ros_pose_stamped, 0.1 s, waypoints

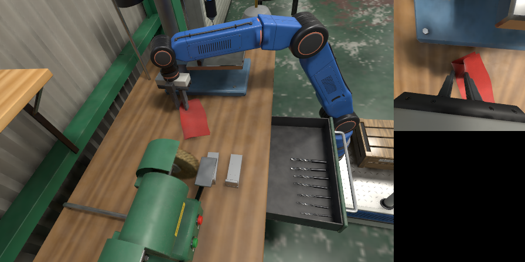R 973 177 220, 0 0 -100, -100 7 0, 30. Camera 614 802 895, 30 -57 -77, -95 -23 -20
pose: {position: {x: 0.9732, y: 0.1774, z: 0.2195}, orientation: {x: -0.681, y: 0.732, z: -0.001, w: 0.001}}
gripper: {position: 0.0296}

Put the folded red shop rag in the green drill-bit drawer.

pose: {position: {x: 0.9726, y: 0.1787, z: 0.2191}, orientation: {x: -0.677, y: 0.736, z: -0.002, w: 0.001}}
gripper: {position: 0.0262}
